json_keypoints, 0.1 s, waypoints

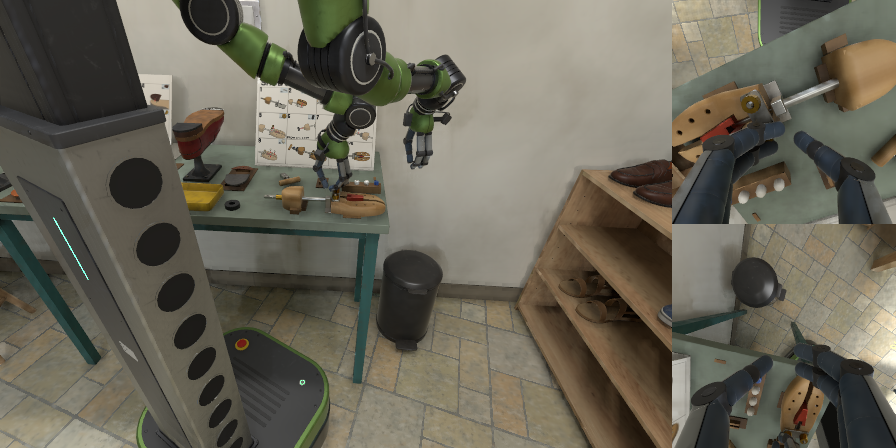R 546 -264 918, 0 -1 -100, -68 -73 1, 23, tips 0 -21 146, 12 19 146, -12 19 146. L 393 -87 857, -1 2 -100, 2 100 2, 13, tips 0 19 146, 12 -8 142, -12 -13 143. Base. Camera -293 -504 1265, 72 42 -56, 51 -86 2
{"right": {"points": [545.8, -262.8, 1038.2, 560.4, -248.5, 918.0, 531.5, -279.9, 918.4], "thumb": [0.0, -20.7, 145.6], "index": [11.5, 19.1, 146.2], "middle": [-11.5, 19.0, 146.3]}, "left": {"points": [393.9, -89.1, 977.1, 392.9, -70.4, 857.5, 392.3, -102.9, 856.8], "thumb": [0.0, 19.3, 145.5], "index": [11.5, -7.7, 141.8], "middle": [-11.5, -13.0, 143.5]}, "base": [0.0, 0.0, 0.000]}

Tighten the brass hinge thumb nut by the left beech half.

{"right": {"points": [545.7, -264.4, 1037.6, 560.6, -249.9, 917.5, 531.4, -282.0, 917.8], "thumb": [0.0, -20.4, 145.5], "index": [11.5, 18.9, 146.1], "middle": [-11.5, 18.9, 146.4]}, "left": {"points": [393.5, -98.8, 977.6, 389.2, -64.3, 857.7, 397.2, -132.8, 857.5], "thumb": [0.0, 18.8, 145.4], "index": [11.5, -54.1, 148.6], "middle": [-11.5, -40.4, 150.7]}, "base": [0.0, -0.5, -0.001]}
